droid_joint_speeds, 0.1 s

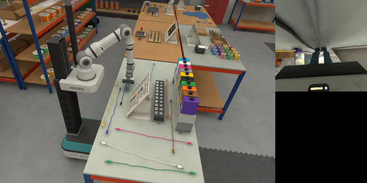R joints -34 56 120 -54 58 -5, 410 50 15, 1 -82 -57, 100 1 0, 13. Torso joints 604. Base. Camera 599 -1275 1066, -5 78 -62, 99 12 7

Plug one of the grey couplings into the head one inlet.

[-0.03, -0.14, 0.01, 0.09, 0.08, -0.12, 1.00, 0.000, 0.000, 0.000, 0.00]
